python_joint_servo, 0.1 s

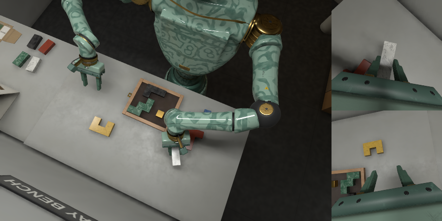R joints 53 80 -50 131 87 -85 71, 441 -339 1017, 49 5 -87, 10 -100 0, 55. L joints 99 21 -109 94 -145 95 79, 556 121 959, 40 22 -89, 47 -88 -1, 35. Torso joints 350. Base. Camera 649 105 1823, -28 -11 -96, -40 92 1
right.servo_j([0.918, 1.397, -0.869, 2.291, 1.513, -1.475, 1.231])
right.gripper.move(0.055)
left.servo_j([1.721, 0.366, -1.896, 1.637, -2.524, 1.650, 1.376])
left.gripper.move(0.035)
torso.move(0.350)
base.move(0.000, 0.000, 0.000)

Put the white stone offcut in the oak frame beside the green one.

right.servo_j([0.918, 1.397, -0.869, 2.293, 1.512, -1.476, 1.232])
left.servo_j([1.725, 0.393, -1.892, 1.711, -2.521, 1.582, 1.291])
left.gripper.move(0.025)
